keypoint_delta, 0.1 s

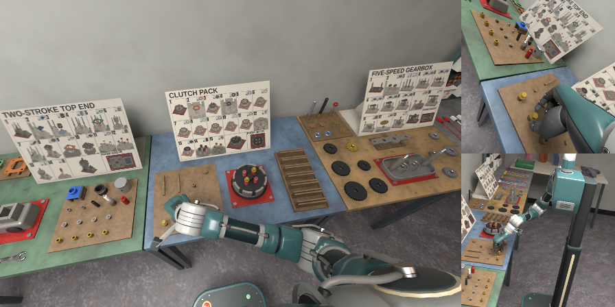R -181 686 233, -1 100 1, -69 -1 73, 10, tips 15 29 124, 15 65 126, 7 43 72, -10 41 62, -21 39 58. Base. Head -11 53. Camera 1527, 0 80 60, 100 0 0

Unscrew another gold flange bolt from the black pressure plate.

R500494500504499497498499503t500500500i500500500m499500502r500500502l500499501 B500500500
